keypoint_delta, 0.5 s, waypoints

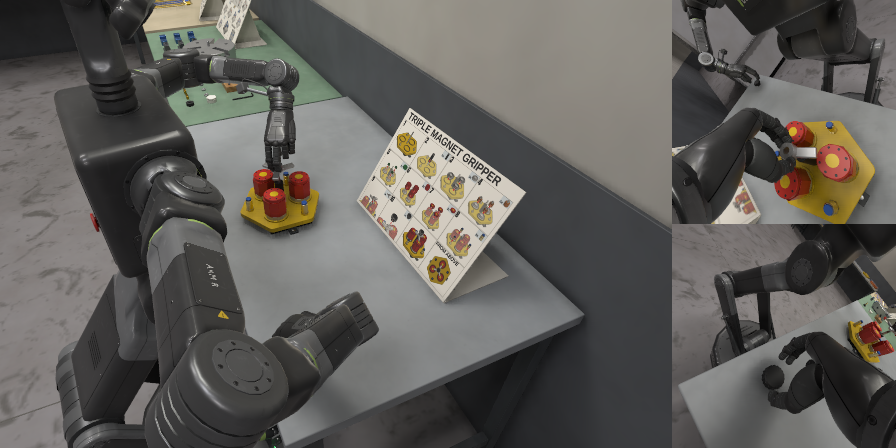R -74 731 455, 0 100 0, -80 0 60, 51, tips 15 14 124, 24 80 126, 6 80 126, -10 40 66, -22 39 59. L -157 620 977, 0 100 0, 5 0 100, 20, tips 15 -29 124, 24 -64 125, 6 -64 125, -10 -42 56, -22 -42 51. Base. Camera 1597, 0 65 76, 100 0 0

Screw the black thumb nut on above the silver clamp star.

R500512500504500497497500502t500498500i500501500m500501500r500500500l501500500 L500511500499500486501500515t502480494i498510497m500509496r500500501l500500500 B500500500
